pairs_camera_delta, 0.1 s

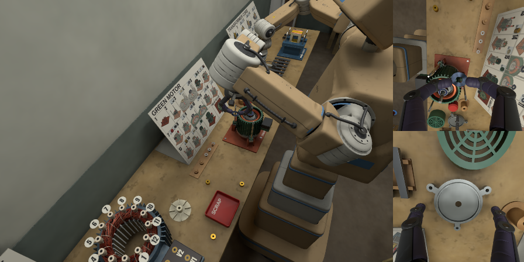R 341 -274 1279, 9 65 75, -49 69 -54, 126, tips 0 -75 146, 0 74 147. L 157 -69 914, 8 65 75, -94 -20 27, 22, tips 0 20 130, 0 -19 130. Base. Camera 862, -9 -65 -76

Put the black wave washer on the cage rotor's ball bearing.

R: position x=+0 y=+0 z=+0 grip=-1 index index_x=+0 index_y=+0 index_z=+0 | L: position x=+32 y=-20 z=+12 rotation rx=+0.1 ry=+0.2 rz=-0.1 grip=-15 thumb thumb_x=+0 thumb_y=-4 thumb_z=-2 index index_x=+0 index_y=+6 index_z=-2 | base forward=+0 left=+0 turn_left=+0.0
